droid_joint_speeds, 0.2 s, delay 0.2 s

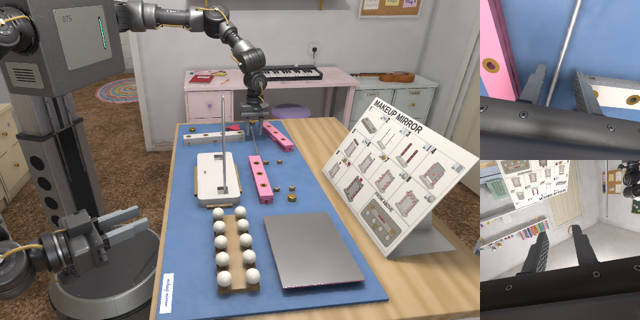R joints 30 65 -49 64 -1 63 63, 562 -491 997, 60 80 0, -80 60 0, 35. L joints 89 23 -126 68 -55 13 -108, 596 287 850, 0 -1 -100, -92 -39 0, 40. Torso joints 783. Base. Camera 879 -897 1386, -24 84 -48, 96 28 0

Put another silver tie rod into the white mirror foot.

[0.00, 0.00, 0.00, 0.01, 0.00, -0.01, 0.00, 0.69, 0.02, 0.00, -0.05, 0.02, 0.05, 0.02, 0.03, 0.63, 0.003, 0.000, 0.000, 0.00]
